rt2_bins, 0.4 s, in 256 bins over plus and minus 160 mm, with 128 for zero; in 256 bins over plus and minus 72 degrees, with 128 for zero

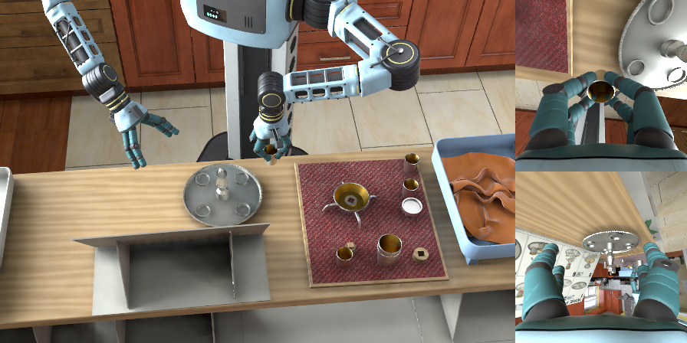R 454 -78 111, 16 69 -71, -97 23 0, 112, tips 19 -66 131, 19 66 131, -19 66 131, -19 -66 131. L 351 204 103, 0 1 -100, 56 -83 -1, 9, tips 19 12 130, 19 -14 130, -19 -15 130, -19 14 130. Base. Camera 1494 602 1525, -58 -22 -78, -36 93 0

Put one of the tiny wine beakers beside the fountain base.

0 128 128 128 128 128 128 0 128 128 128 128 128 128 128 128 128 128 128 128 148 72 126 128 128 133 255 128 128 128 128 128 128 128 128 128 128 127 127 128 128 128
